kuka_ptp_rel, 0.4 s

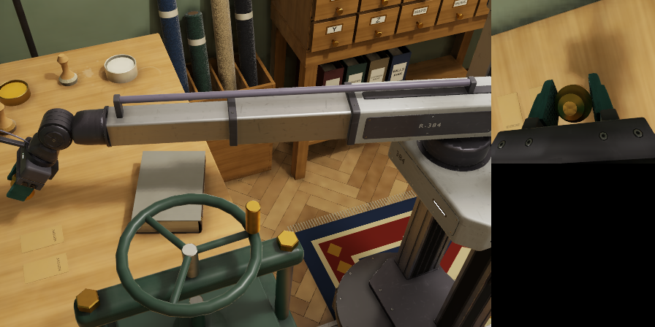R joints 16 222 224 8 -51 167, 980 -245 97, 64 -7 -77, -11 -99 0, 40. Torso joints 648. Base. Camera 797 675 1024, -24 -64 -73, -94 35 0

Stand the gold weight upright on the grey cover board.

PTP_REL {A1 0.10, A2 -10.3, A3 -10.4, A4 0.07, A5 -0.04, A6 -0.12}
GRIP(30.2)
